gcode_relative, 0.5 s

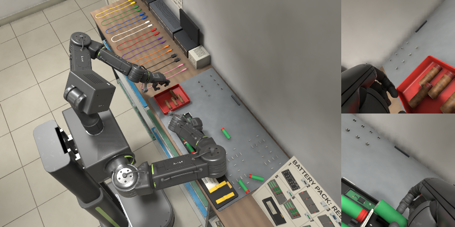R 461 5 57, 0 13 -99, 100 -5 0, 7, tips 15 25 91, 15 51 92, 5 38 52, -9 36 47, -18 35 43. L 430 272 101, 10 -1 -99, -99 10 -10, 13, tips 14 -21 90, 14 -57 92, 5 -36 62, -9 -34 55, -18 -32 50. Base. Camera 103 -617 1370, 19 49 -85, 88 -47 -7

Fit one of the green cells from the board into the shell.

T1 G91 G1 X-1.0 Y-0.5 Z-4.2 A0.0 B0.0 C0.0 S0.0
T2 G91 G1 X0.0 Y0.0 Z0.0 A0.0 B0.0 C0.0 S12.4
